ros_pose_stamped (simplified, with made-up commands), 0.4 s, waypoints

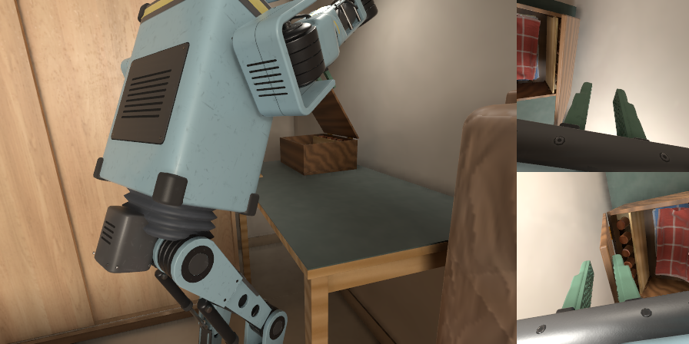R 609 -35 1118, 44 -30 -84, -69 48 -53, 26. L 710 130 1251, 48 -33 -81, 66 -46 59, 29. Base. Camera -419 -574 1073, 71 66 -24, 67 -74 -6
right_pose: {position: {x: 0.6094, y: -0.0349, z: 1.1180}, orientation: {x: -0.445, y: 0.851, z: -0.245, w: 0.132}}
right_gripper: {position: 0.0257}
left_pose: {position: {x: 0.7099, y: 0.1300, z: 1.2513}, orientation: {x: 0.842, y: 0.441, z: 0.144, w: 0.274}}
left_gripper: {position: 0.0285}
base: {forward: 0.0000, left: 0.0000, turn_left: 0.000}

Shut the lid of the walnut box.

right_pose: {position: {x: 0.5758, y: -0.0117, z: 1.0889}, orientation: {x: -0.444, y: 0.846, z: -0.261, w: 0.139}}
right_gripper: {position: 0.0256}
left_pose: {position: {x: 0.7100, y: 0.1300, z: 1.2513}, orientation: {x: 0.842, y: 0.441, z: 0.144, w: 0.274}}
base: {forward: 0.0000, left: -0.0001, turn_left: 0.000}
